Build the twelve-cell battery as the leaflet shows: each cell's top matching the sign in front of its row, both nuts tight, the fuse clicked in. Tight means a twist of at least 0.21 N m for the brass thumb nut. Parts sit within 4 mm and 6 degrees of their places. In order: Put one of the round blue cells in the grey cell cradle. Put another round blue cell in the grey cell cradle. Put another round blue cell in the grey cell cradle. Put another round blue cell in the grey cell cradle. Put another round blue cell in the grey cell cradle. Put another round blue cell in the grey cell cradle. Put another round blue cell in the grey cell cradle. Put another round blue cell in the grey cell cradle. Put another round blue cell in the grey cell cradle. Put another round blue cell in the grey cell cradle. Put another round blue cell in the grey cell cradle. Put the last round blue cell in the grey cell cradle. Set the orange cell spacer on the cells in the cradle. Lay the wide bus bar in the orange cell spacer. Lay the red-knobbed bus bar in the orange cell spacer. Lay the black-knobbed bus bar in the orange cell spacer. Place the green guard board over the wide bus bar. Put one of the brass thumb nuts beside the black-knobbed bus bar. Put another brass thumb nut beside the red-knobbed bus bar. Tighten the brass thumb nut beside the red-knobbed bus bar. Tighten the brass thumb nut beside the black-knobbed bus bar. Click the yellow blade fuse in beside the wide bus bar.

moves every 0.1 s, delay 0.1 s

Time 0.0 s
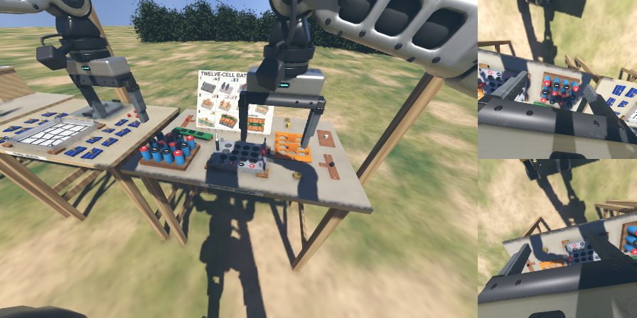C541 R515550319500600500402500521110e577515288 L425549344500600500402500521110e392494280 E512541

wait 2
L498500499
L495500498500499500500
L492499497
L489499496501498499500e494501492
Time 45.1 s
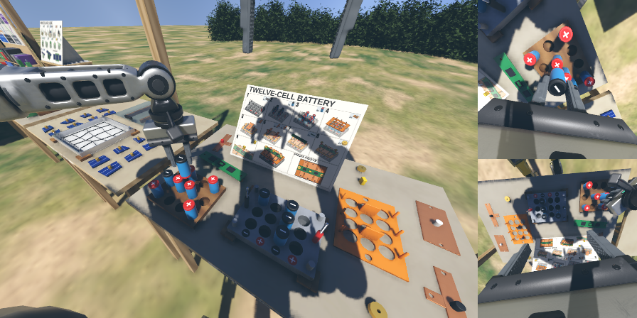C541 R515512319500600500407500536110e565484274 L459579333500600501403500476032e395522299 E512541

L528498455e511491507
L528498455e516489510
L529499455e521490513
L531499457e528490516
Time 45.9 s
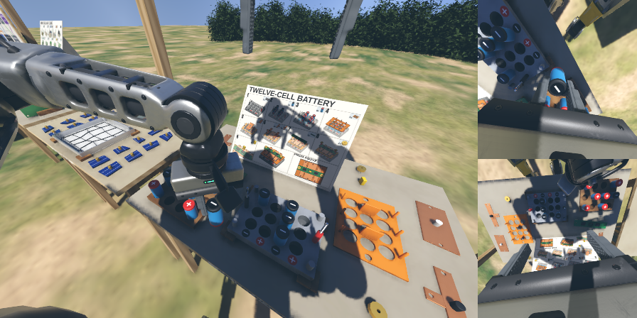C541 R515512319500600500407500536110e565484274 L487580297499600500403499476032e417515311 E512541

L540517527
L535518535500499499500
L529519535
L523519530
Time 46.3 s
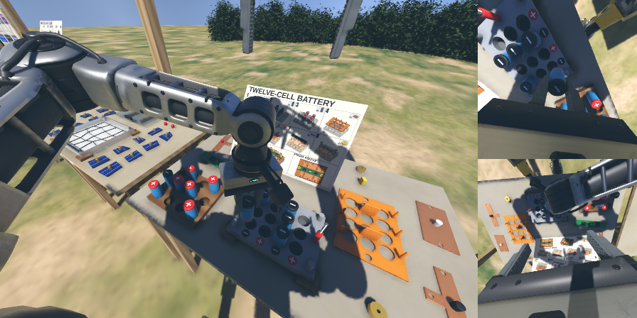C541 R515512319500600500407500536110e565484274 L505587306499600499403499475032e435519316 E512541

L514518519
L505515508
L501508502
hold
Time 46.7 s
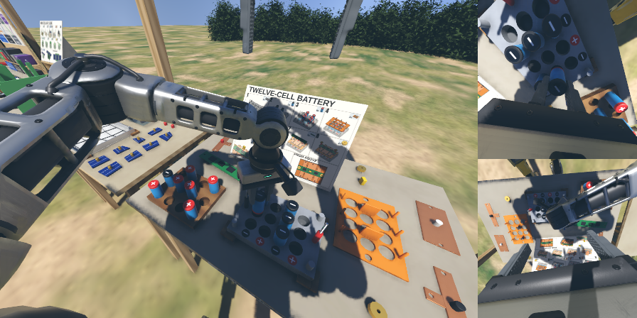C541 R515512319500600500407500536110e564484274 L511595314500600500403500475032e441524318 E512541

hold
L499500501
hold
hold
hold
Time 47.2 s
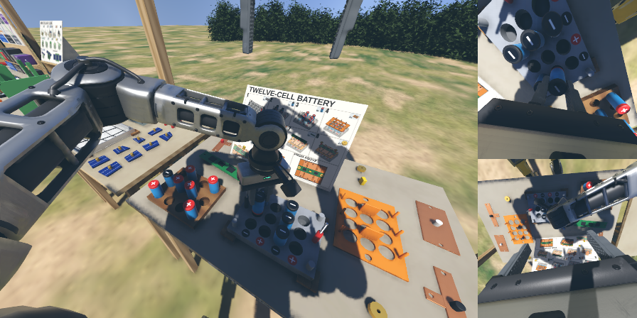C541 R515512319500600500407500536110e565484274 L511595315500600500403500475032e441525318 E512541

L500504500
L500509501
L500513501
L500514500e502505501
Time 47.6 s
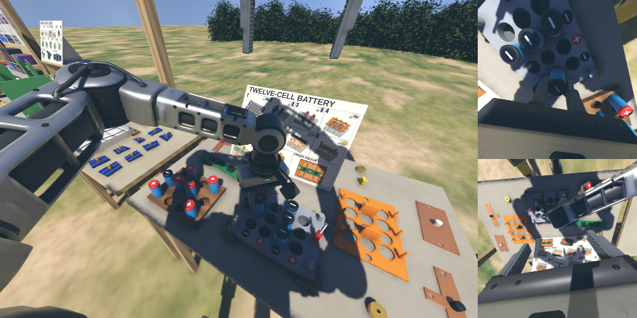C541 R515512319500600500407500536110e565484274 L511598315500600500403500475032e441526318 E512541

L500513499e504503500
L500510500
L500505500
L500501500
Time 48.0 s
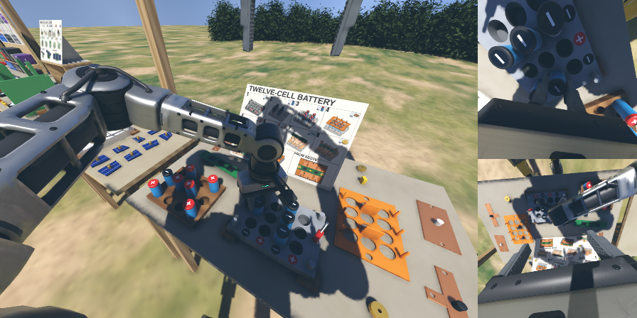C541 R515511319500600500407500536110e564484274 L511603315500600500403500475032e442527318 E512541

hold
hold
L500501500500500500518
hold
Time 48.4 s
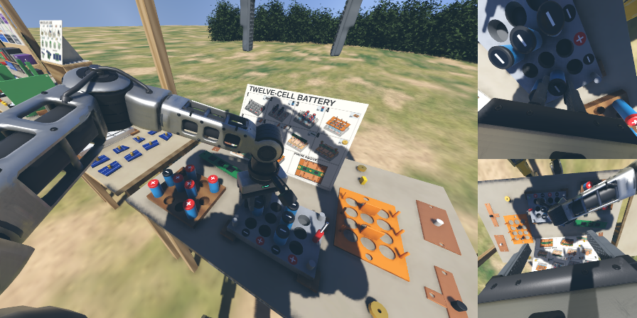C541 R515511319500600500407500536110e564484274 L511603315500600500403500475032e442527318 E512541

hold
hold
L500498500
L500491500
L498482499
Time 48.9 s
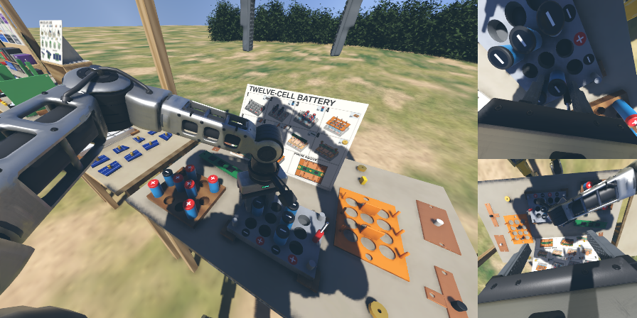C541 R515511319500600500407500536110e564484274 L511603315500600500403500475050e442527318 E512541

L490475493
L478471487
L465476485
L455484489
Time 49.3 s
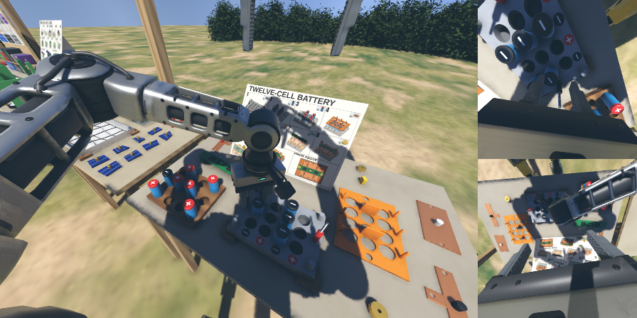C541 R515511319500600500407500536110e564484273 L506593312500600500403500475050e436522317 E512541

L451490501e450493486
L451494515e452498483
L453497525e455503481
L454498529e461506480
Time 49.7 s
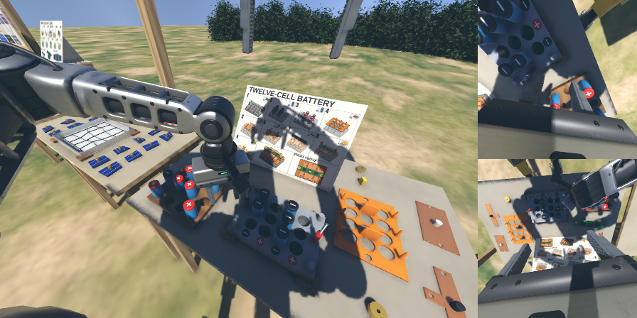C541 R515512319500600500407500536110e565484274 L489588311501600501403501475050e414520311 E512541

L455498531e465505479
L455498531e469504479
L455498531
L456498531
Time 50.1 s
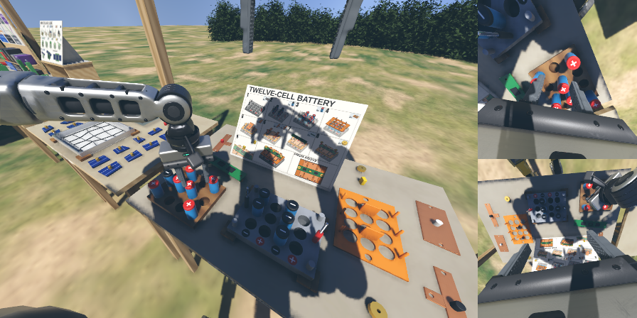C541 R515512319500600500407500536110e565484274 L466587326501600500403501475050e398522302 E512541

L456498531
L457499530
L462507526
L470515521
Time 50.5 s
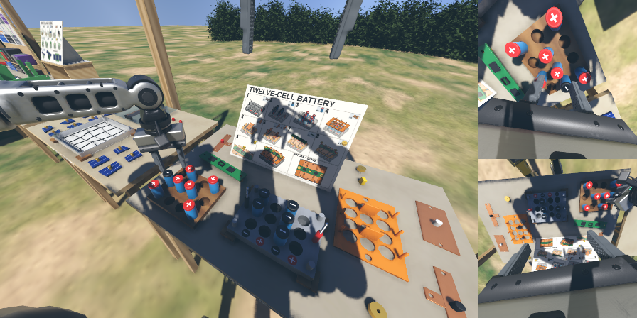C541 R515512319500600500407500536110e565484274 L448586338501600500403500475050e390525295 E512541

L483517512
L494515504
L499509501
Le501498501
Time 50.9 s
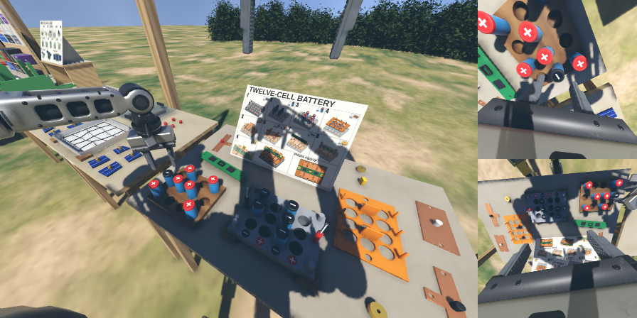C541 R515512319500600500407500536110e565484274 L438593345500600500403500475050e388528294 E512541

L501500500500501500500
hold
hold
hold
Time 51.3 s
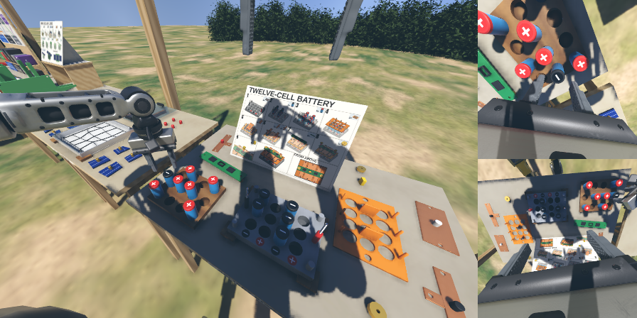C541 R515512319500600500407500536110e565484274 L438594346500600500403500476050e388528294 E512541

L500505500
L500512500
L500519500
L500523499
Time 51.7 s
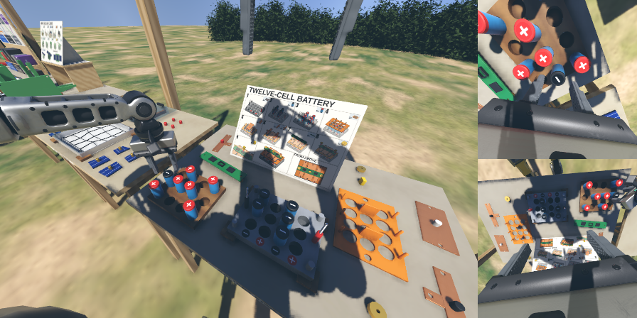C541 R515512319500600500407500536110e565484274 L438598346500600500403500476050e389529294 E512541

L500519500
L500512500
L500506500
hold
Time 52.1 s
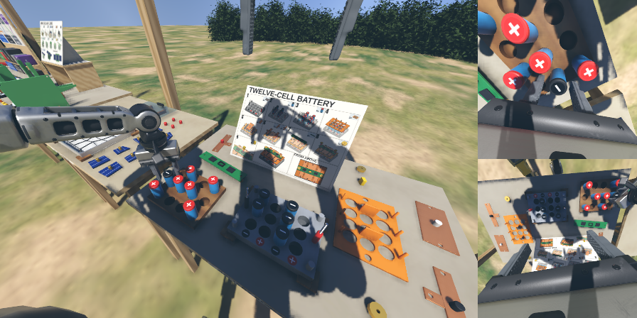C541 R515512319500600500407500536110e565484274 L438605345500600500403500476050e389532295 E512541

hold
L500499500500499500471
hold
hold
hold
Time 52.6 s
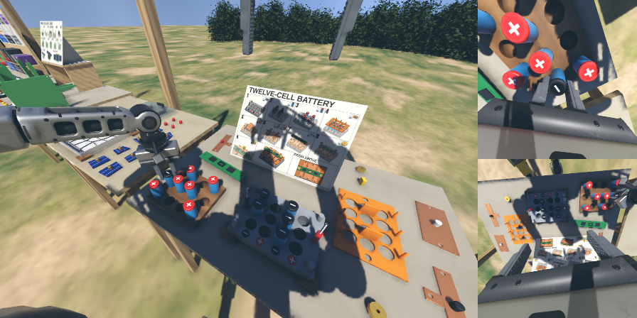C541 R515512319500600500407500536110e565484274 L438605346500600500403500475032e389532295 E512541

L500499500
L500492500
L500483500
L500469500e498487496
L502458499
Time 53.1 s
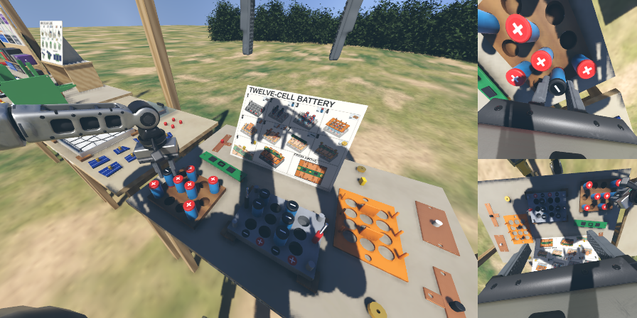C541 R515512319500600500407500536110e565484274 L438602346500600500403500475032e389531294 E512541

L508455494
L516462487
L528480480
L538496474
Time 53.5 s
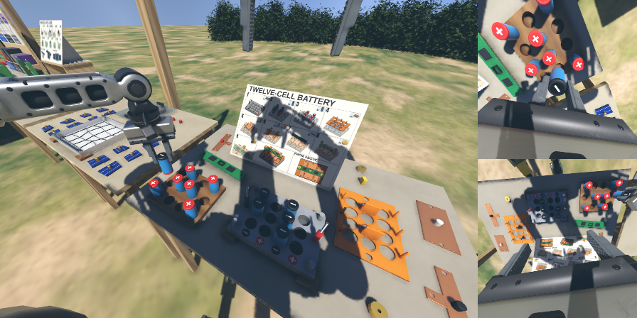C541 R515511319500600500407500536110e564484274 L441582343500600500403500475032e389524293 E512541

L542503473
L544504474e519492517
L545505475e523491519
L545504476
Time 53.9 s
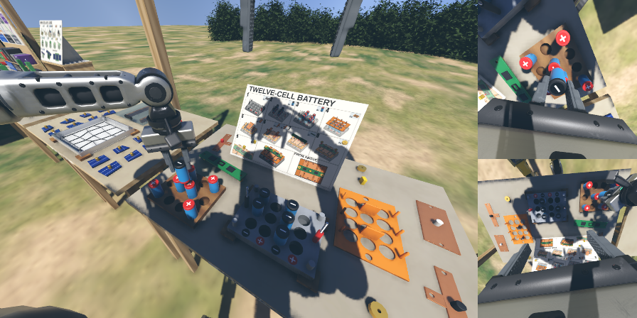C541 R515512319500600500407500536110e565484274 L459583331500600500403500475032e395522299 E512541

L545504477
L545503477
L545503476
L545504476e541494517
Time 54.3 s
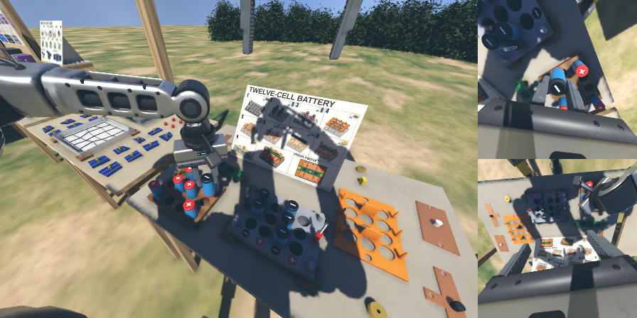C541 R515512319500600500407500536110e565484274 L479585321500600500403500475032e409520308 E512541

L545504476e544495515
L543505477e544497512
L535513481
L525520486
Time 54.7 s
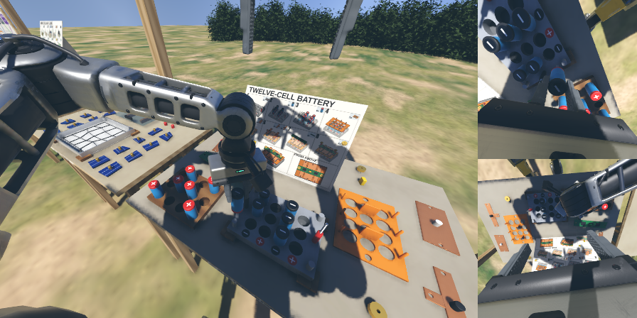C541 R515512319500600500407500536110e565484274 L499587310500600500403500475032e428518315 E512541

L514519493
L504514498
L500507500
L499502500
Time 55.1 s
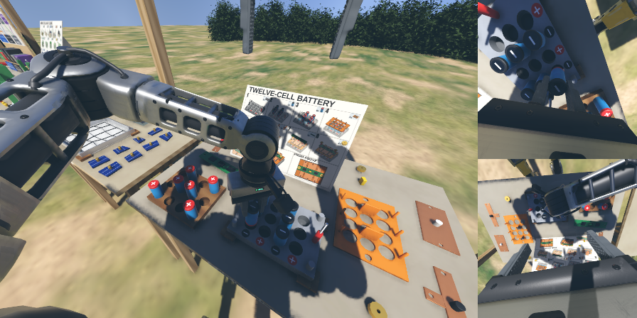C541 R515512319500600500407500536110e565484274 L506595306500600500403500475032e437522317 E512541

hold
hold
hold
L500504500500500499500
L501508500500501497500
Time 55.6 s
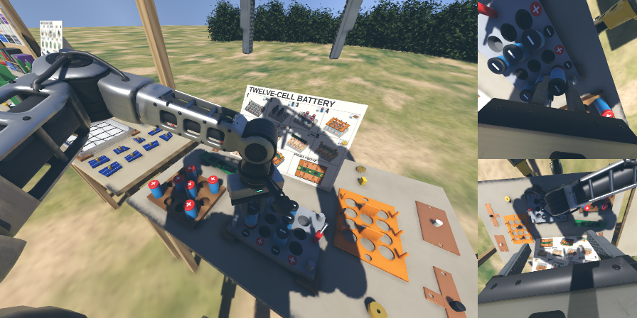C541 R515512319500600500407500536110e565484274 L506596306501600500403500475032e437523317 E512541

L500512500
L500515500499500499500
L501514500
L501511499
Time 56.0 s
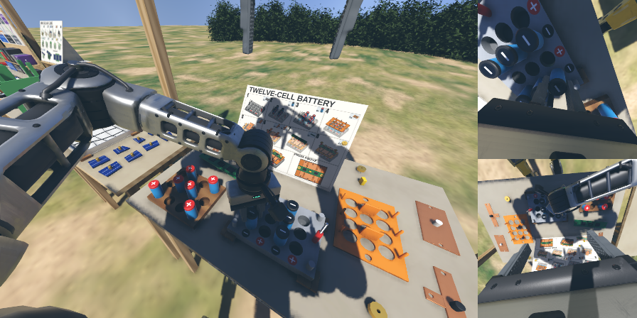C541 R515512319500600500407500536110e565484274 L506601306503600499403503475032e436526318 E512541

L500506499
hold
hold
L500500500500500500500
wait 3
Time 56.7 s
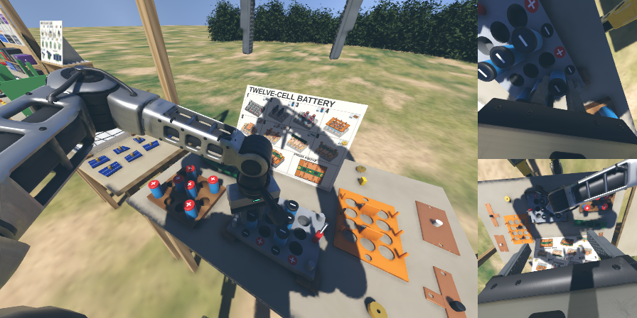C541 R515512319500600500407500536110e565484274 L506604306503600499403502475032e436528318 E512541

L500500500500500500518
hold
hold
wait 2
L500493500
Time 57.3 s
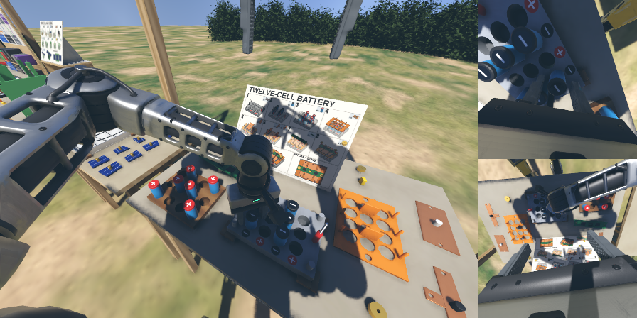C541 R515512319500600500407500536110e565484274 L506604306503600499403502475050e436528318 E512541

L500484500
L498471502
L495459506
L486461516
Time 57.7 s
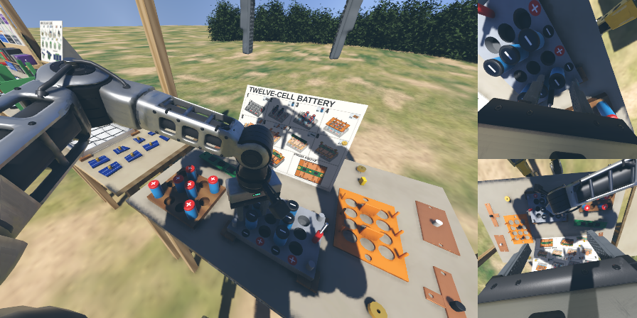C541 R515512319500600500407500536110e565484274 L506596306503600499403502475050e435524317 E512541

L475471527
L468486535500500501500e468494491
L465498538
L464503539500500502500
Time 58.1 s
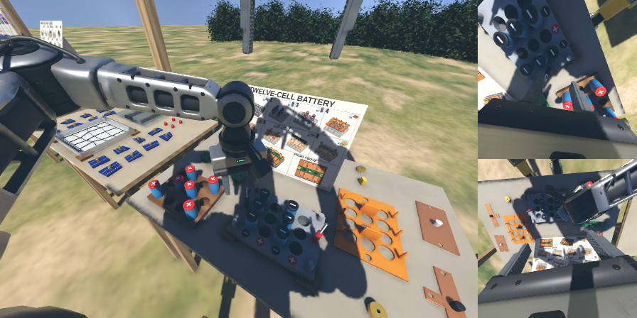C541 R515512319500600500407500536110e565484274 L496583317503600500403502475050e423519314 E512541

L464506539
L469512534
L475519527501500501500
L485520516
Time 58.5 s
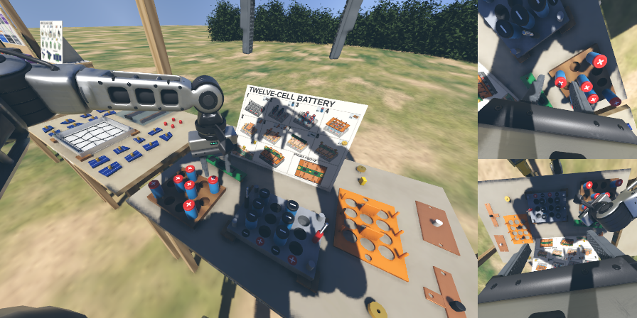C541 R515512319500600500407500536110e565484274 L481586334501600499403501476050e413523311 E512541

L495517507
L500510501
L500503500
hold
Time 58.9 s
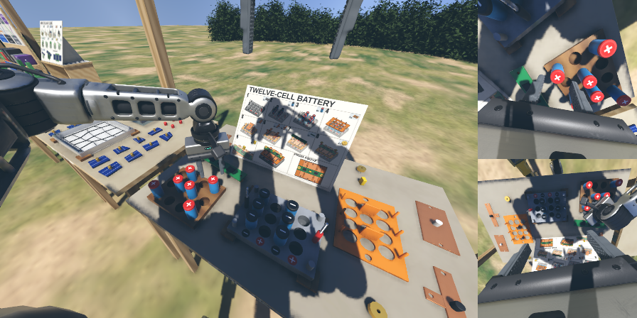C541 R515512319500600500407500536110e565484274 L477593338500600500403500476050e411526311 E512541

hold
L501500500
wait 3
R506504498500502500500 L500506500e502500501
R515509495500505500500 L500512500e502501501
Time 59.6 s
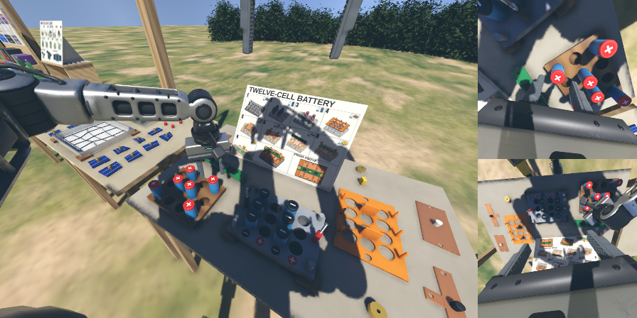C541 R515512319500600500407500536110e565484274 L477594338500600500403500476050e411526311 E512541

R527516493500510500500 L500519500
R536522491500514500500 L500522501
R540526490500515500500 L500519500
R542527489500515500500e543509482 L500512500500500500471
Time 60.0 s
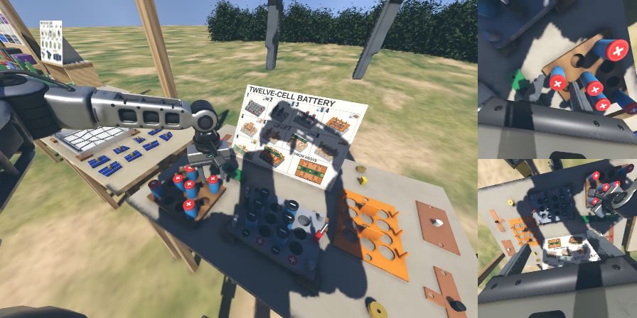C541 R526518316500600500413500549110e578485270 L477601338500600500403500476050e412528311 E512541

R542527488500516500500e540510480 L500506500
R542526488499516500500e538512479
R543527489499516500500e535515478
R543527489500516500500e533517477
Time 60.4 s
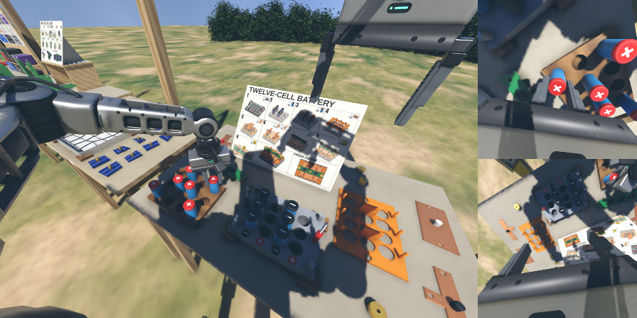C541 R545531311500600500427500569110e596491262 L477604338500600500403500476032e413530312 E512541

R542527489500516500500e530518476
R542527489500516500500e527518476 L500500500
R542526489500516499500 L500493500
R542526489500516500500 L501482500
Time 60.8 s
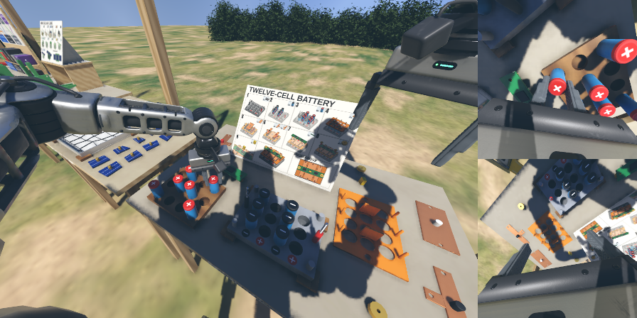C541 R564543305499600500447500585110e610499251 L477604338500600500403500476032e412530312 E512541

R542527488499516500500 L503465499
R543527488499516499500 L506453497
R542527489500516499500 L513450494
R542527489500516500500e513522472 L520453491e515475502
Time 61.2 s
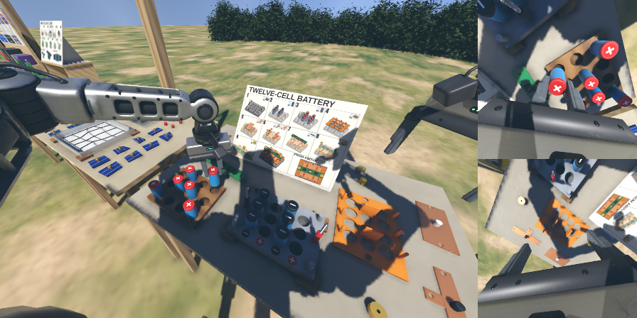C541 R583555300500600500470500595110e620510239 L478591338500600500403500476032e412525311 E512541

R543528489500516500500e511521472 L530460487
R542526489500515499500 L538468483
R539524489500514499500 L544479480
R534522491500513500500 L547487479
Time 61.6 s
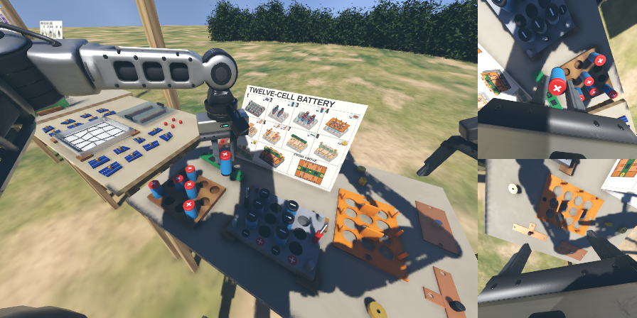C541 R601568295500600500494500600110e625520227 L491573332500600500403500476032e421515312 E512541

R524516494500509500500 L549494478
R514509496500505499500 L549498478e546494503
R506504498500503499500 L549500478e547495500
R502501499500501500500 L549502478e547497497
